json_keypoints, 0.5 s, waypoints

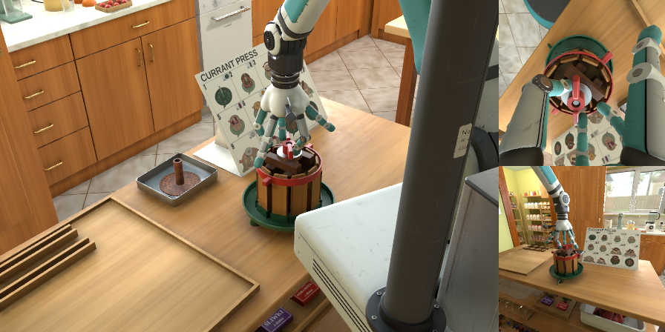R 552 33 208, 0 0 -100, 96 27 0, 54, tips 0 -35 147, 109 -35 132, 20 29 147, -19 29 146, -111 -36 131. Base. Camera -372 504 847, 77 -32 -56, -40 -92 -3
{"arm": {"points": [551.8, 33.0, 327.6, 516.1, 22.6, 207.7, 587.1, 42.7, 207.5], "thumb": [0.0, -35.3, 146.7], "index": [109.4, -35.2, 132.5], "middle": [20.2, 28.5, 146.6], "ring": [-19.2, 28.6, 146.0], "little": [-111.1, -36.1, 130.8]}, "base": [0.0, 0.0, 0.000]}

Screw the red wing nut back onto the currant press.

{"arm": {"points": [555.0, 31.0, 326.9, 518.2, 34.3, 206.9, 591.5, 27.8, 206.8], "thumb": [0.0, -34.1, 146.8], "index": [114.0, -36.7, 127.9], "middle": [20.5, 28.5, 146.5], "ring": [-22.7, 27.1, 146.7], "little": [-112.4, -36.5, 129.5]}, "base": [-0.1, 0.0, 0.000]}
